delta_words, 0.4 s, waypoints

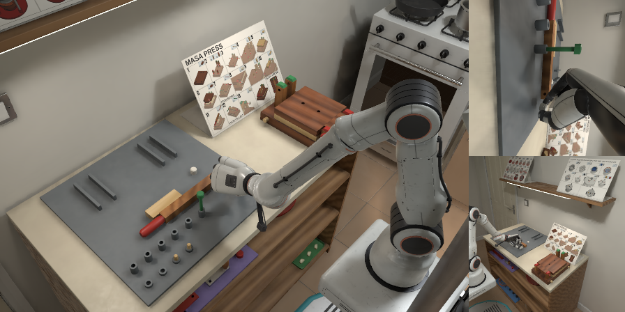R 2 1027 923, 13 64 76, -98 -1 18, 5, tips 21 47 176, 22 83 178, 9 64 90, -14 60 80, -31 59 73. Base. Camera 1070, 0 71 71, 100 -1 0

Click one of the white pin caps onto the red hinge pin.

R right 28 up 52 away 22 tipnear 3 cw 9 tipright 1 close 5t502521493i503481493m500499500r500500500l501500500 B500500500
